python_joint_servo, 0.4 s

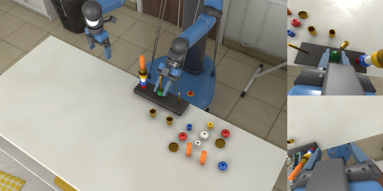R joints -21 48 66 0 -114 21, 638 2 206, 0 0 -100, 0 -100 0, 94. L joints 8 -6 108 0 -57 0, 551 279 60, 70 9 -71, 13 -99 0, 35. Torso joints 667. Camera 1276 889 1217, -44 -44 -78, -67 74 -4
right.servo_j([-0.372, 0.835, 1.152, 0.000, -1.988, 0.372])
right.gripper.move(0.094)
left.servo_j([0.136, -0.105, 1.890, 0.007, -0.999, -0.008])
left.gripper.move(0.035)
torso.move(0.667)

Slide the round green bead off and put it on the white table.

left.servo_j([0.136, -0.087, 1.993, 0.007, -1.120, -0.008])
left.gripper.move(0.032)
